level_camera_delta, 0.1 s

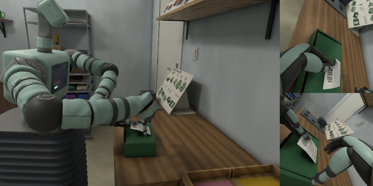R 34 339 728, 6 95 31, 19 -31 93, 68, tips 9 -10 103, 18 71 105, 4 71 105. L -28 368 800, 99 17 2, 12 -64 -76, 0, tips 12 -37 105, 19 -38 104, 4 -38 105. Camera 1276, 0 27 96, 100 -2 0

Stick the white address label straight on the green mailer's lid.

R500500500500500500501t500500500i500499500m501500500 L500501502t506489496i498507497m500503498
